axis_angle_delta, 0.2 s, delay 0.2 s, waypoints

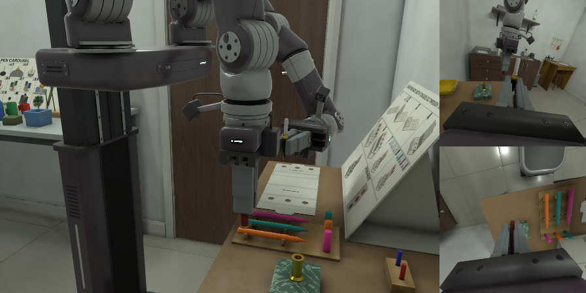R 404 -307 938, 1 0 -100, -10 100 0, 11. L 416 -113 973, -23 -97 0, -97 23 1, 11. Camera 560 -763 1170, -38 88 -29, 92 40 0

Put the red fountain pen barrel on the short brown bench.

right position: -0.2 -3.4 -4.0; rotation: -0.01 0.01 -1.00 16.6; gripper: 0.0
left position: -0.1 0.0 0.0; rotation: 0.02 0.92 0.39 0.1; gripper: 0.0
